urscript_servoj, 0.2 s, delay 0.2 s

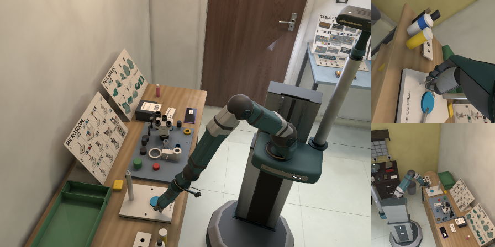R joints 48 43 112 -19 -29, 447 -431 64, -10 -33 -94, 91 -42 5, 3, tips 15 37 124, 24 55 126, 6 54 125. Torso joints 660. Base. Camera 1217 -74 1321, -71 -24 -66, -35 94 4
servoj([0.8329, 0.7542, 1.9508, -0.3304, -0.5129])
rq_move(248)
set_thumb([0.015, 0.037, 0.124])
set_index([0.024, 0.055, 0.126])
set_middle([0.006, 0.054, 0.125])
set_torso([0.660])
set_base([0.000, 0.000, 0.0000])

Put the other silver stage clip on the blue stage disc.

servoj([0.8405, 0.7625, 1.9378, -0.3121, -0.4451])
rq_move(255)
set_thumb([0.018, 0.049, 0.120])
set_index([0.021, 0.044, 0.122])
set_middle([0.006, 0.050, 0.124])
set_base([0.000, 0.000, -0.0001])
